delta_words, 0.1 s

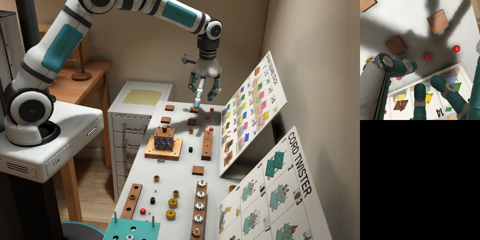R 107 558 1173, 0 100 0, 100 0 1, 28, tips 0 -21 146, 111 -36 131, 14 19 145, -13 18 146, -113 -37 129. Base. Camera 658, 1 49 87, 100 -3 0

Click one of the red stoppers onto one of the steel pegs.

R right 13 down 27 away 9 tipaway 0 close 2t500502499i500500499m499498499r502498499l502501501 B500500500
